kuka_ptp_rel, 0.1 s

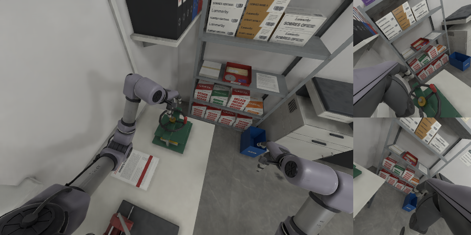R joints 28 19 115 -161 105 -172, 529 -222 380, 0 0 -100, 100 0 0, 96, tips 15 -12 123, 26 105 124, 5 106 125, -16 106 122, -40 102 103. L joints 37 20 112 -156 109 -165, 547 223 440, 3 -9 -100, -100 -6 -2, 86, tips 15 4 124, 25 -96 126, 5 -97 125, -11 -40 66, -27 -37 60. Torso joints 656. Base. Camera 223 34 908, 49 27 -83, 47 -88 0

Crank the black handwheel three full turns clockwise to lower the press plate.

R: PTP_REL {A1 -0.04, A2 0.01, A3 0.05, A4 0.01, A5 0.02, A6 0.02}
L: PTP_REL {A1 -1.64, A2 1.55, A3 -0.76, A4 2.32, A5 -3.63, A6 3.27}
L: GRIP(67.9)
L: SET_thumb({thumb_x 0.0, thumb_y -3.3, thumb_z 0.2})
L: SET_index({index_x -0.3, index_y 3.7, index_z 0.1})
L: SET_middle({middle_x 0.0, middle_y 3.1, middle_z 0.0})
